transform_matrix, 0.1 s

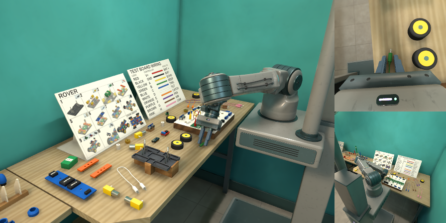R 336 152 16, 2 53 -85, 100 -5 -1, 21. Base. Camera -73 1168 609, 47 -80 -38, -85 -52 2
matrix: 0.045 0.999 0.020 0.336 0.848 -0.049 0.527 0.152 0.528 -0.007 -0.849 0.016; gripper: 0.021
base: 0.000 0.000 0.000

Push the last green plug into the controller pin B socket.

matrix: 0.067 0.997 0.034 0.335 0.847 -0.075 0.527 0.158 0.528 -0.007 -0.849 0.016
